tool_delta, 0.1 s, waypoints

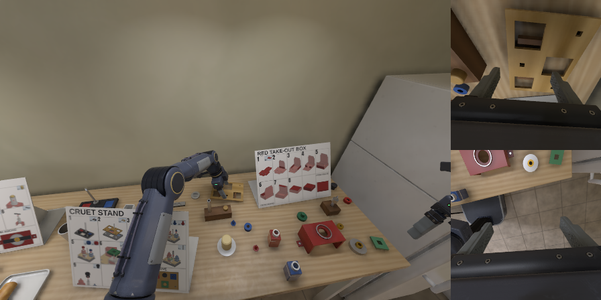R 531 405 199, 0 100 0, 100 0 1, 110. L -1 685 568, 34 94 -4, 11 0 99, 83. Base. Camera 743, 0 60 80, 100 0 0

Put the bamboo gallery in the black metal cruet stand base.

R500499500500500500500 L502500506 B501500500
